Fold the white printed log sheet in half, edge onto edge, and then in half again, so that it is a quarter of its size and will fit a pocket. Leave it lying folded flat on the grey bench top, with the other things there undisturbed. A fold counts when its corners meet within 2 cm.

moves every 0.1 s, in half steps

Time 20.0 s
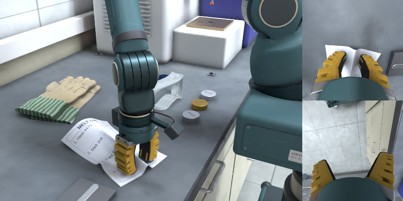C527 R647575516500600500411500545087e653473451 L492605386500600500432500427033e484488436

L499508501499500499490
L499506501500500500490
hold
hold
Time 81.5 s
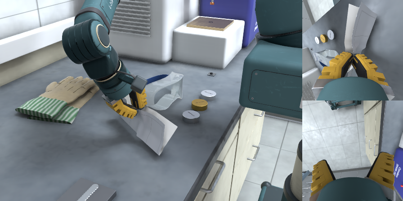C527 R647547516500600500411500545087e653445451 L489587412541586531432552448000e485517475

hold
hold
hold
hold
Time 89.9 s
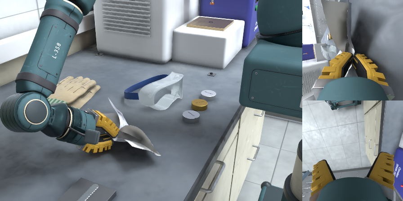C527 R647547516500600500411500545087e653445451 L475600402565557550455582465000e471516435

hold
hold
hold
hold
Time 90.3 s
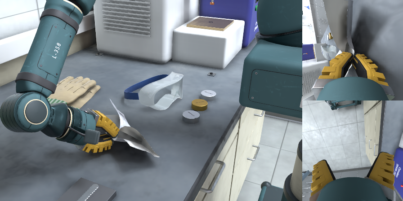C527 R647547516500600500411500545087e653445451 L475600402565557550455582465000e471516435

hold
hold
hold
hold
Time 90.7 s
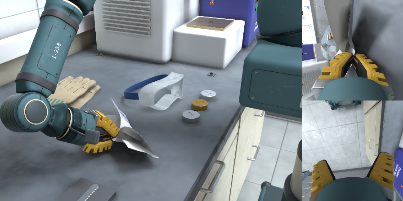C527 R647547516500600500411500545087e653445451 L475600402565557550455582465000e471516435

L500500500500500500526
L497496497
L494494497
L493496496
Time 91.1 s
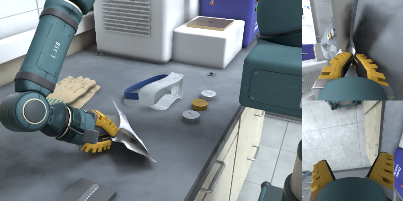C527 R647547516500600500411500545087e653445451 L475599402565557550455582465007e471516435

L493498496
L485498487
L474494478499500501500
L468482475491500511500
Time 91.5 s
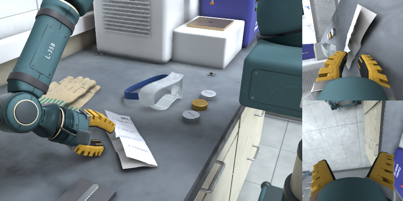C527 R647547516500600500411500545087e653445451 L471598399565558549454582465027e471516432

L471470478481498521500e498462518
L481464485463486527503e502440551
L492466494446468524500
L500468500437450518500
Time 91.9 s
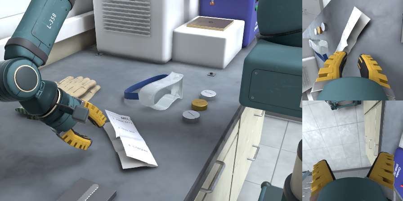C527 R647547516500600500411500545087e653445451 L467591396549579538448561440032e472505440

L508480503440440513503
L511484506445430514500
L514490509452428516505e525470570
L518492510456426517500e528478570
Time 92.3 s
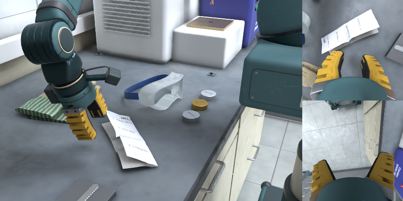C527 R647547516500600500411500545087e653445451 L469588397524595520484524404043e476495455

L520496512460426522505
L519498515467422523500
L519500515474422522500
L517502512486434511500
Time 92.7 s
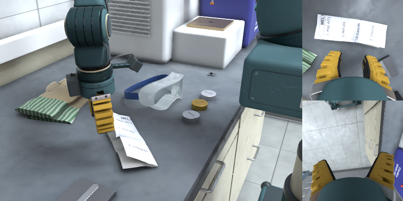C527 R647547516500600500411500545087e653445451 L474587399502600502539501408050e482490467

L514502509494448503500
L507502504500470500500
L503500503500490500503
hold
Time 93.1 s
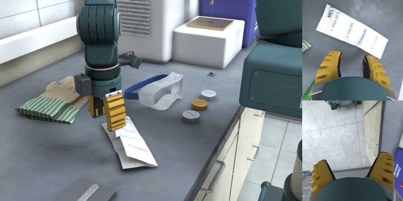C527 R647547516500600500411500545087e653445451 L476587401500600500561500421050e483488468

hold
hold
hold
hold
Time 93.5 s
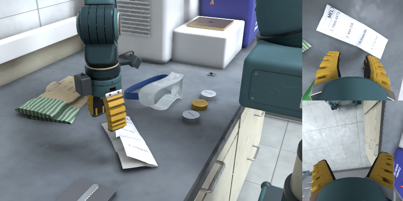C527 R647547516500600500411500545087e653445451 L475587401500600500561500420054e483488468

hold
L517502506500510500500
L536506515500520500500e508506517
L552512522500530500500e511514523
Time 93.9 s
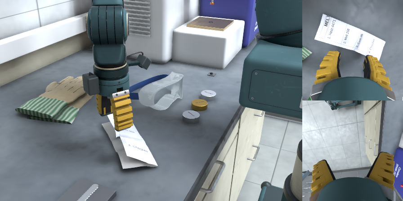C527 R647547516500600500411500545087e653445451 L480588403500600500552500415054e484488470

L559520527500534500500e512520530
L553524524500530500500
L538520516500522500500
L520512509500512500500
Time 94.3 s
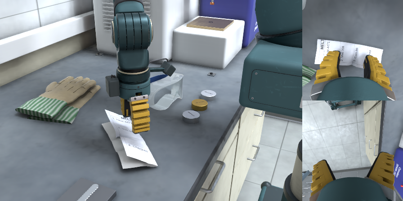C527 R647547516500600500411500545087e653445451 L490592407500600500534500406054e486493475

hold
hold
hold
L490524498
L482546495
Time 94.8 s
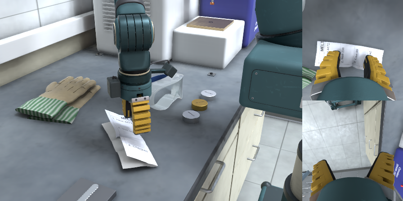C527 R647547516500600500411500545087e653445451 L490594407500600500534500406054e486495475

L482550495
L486538497
L493530498
L499528499500500500490
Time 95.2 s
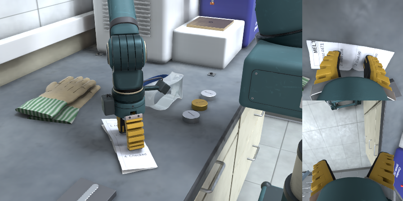C527 R647547516500600500411500545087e653445451 L487603407500600500534500406054e484504474

L499516499500500500490
L500504500500500500490
hold
L499506501500500500490
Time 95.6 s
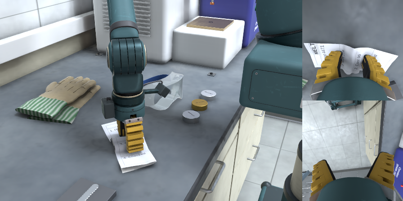C527 R647547516500600500411500545087e653445451 L487605406500600500534500406047e484505474

hold
hold
hold
hold
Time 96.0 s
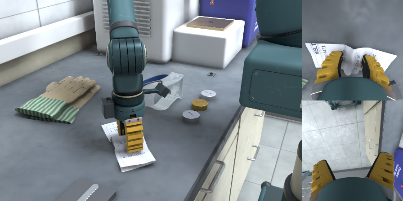C527 R647547516500600500411500545087e653445451 L487604406500600500534500406040e484505474

L501506501
L501506501500500500490
L501504501500500500490
L500502500
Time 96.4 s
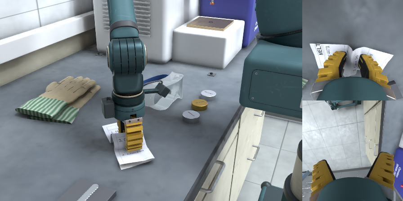C527 R647547516500600500411500545087e653445451 L487604406500600500534500406031e484505474

L500500500501500499497
L500496500501500499490
L500492500
L500488500
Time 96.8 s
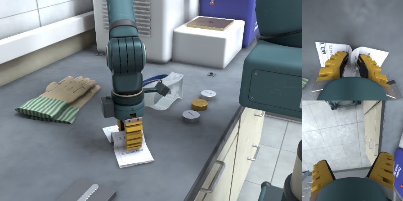C527 R647547516500600500411500545087e653445451 L487604406500600501534500406023e484504473

L500486500
L500486500500500500492
L500486500
L500486500500500500495
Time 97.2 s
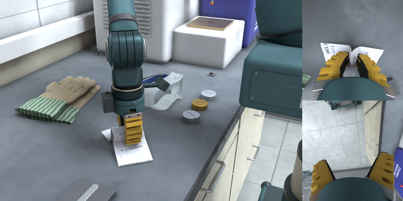C527 R647547516500600500411500545087e653445451 L487601406500600501534500406017e484501474

L500486500
L500486500500500500495
L500486500
L500488500
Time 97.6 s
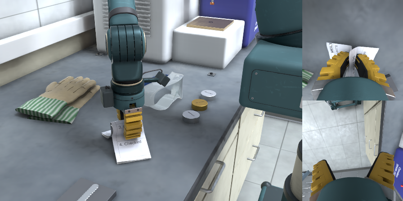C527 R647547516500600500411500545087e653445451 L487597406500600501534500406011e485498474

L500488500
L500488500500500500497
L500488500
L500490500
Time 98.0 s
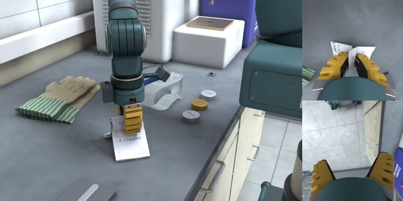C527 R647547516500600500411500545087e653445451 L487595406500600501534501406008e485495474

L500494500
hold
hold
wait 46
L500496500
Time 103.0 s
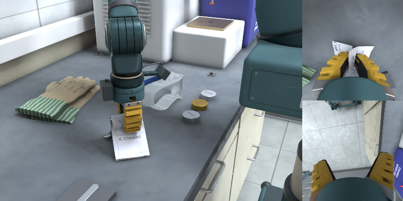C527 R647547516500600500411500545087e653445451 L487594406500600501534500406008e485495474

L500478500
L500460500
L500452500
L500458500
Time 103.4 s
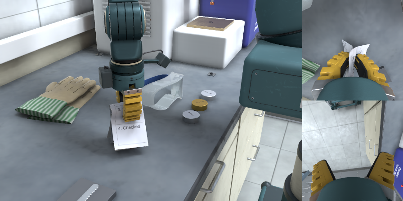C527 R647547516500600500411500545087e653445451 L487586406500600501534501406008e487488474

L500476500
hold
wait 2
L500498500
hold
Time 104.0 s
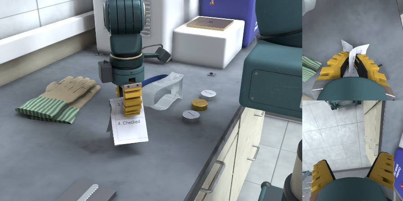C527 R647547516500600500411500545087e653445451 L487584406500600501534500406008e488485474

L499500496483500494500
L500498489461500485500
L502498484443502477500e557540589
L502498482431502474500e570578599
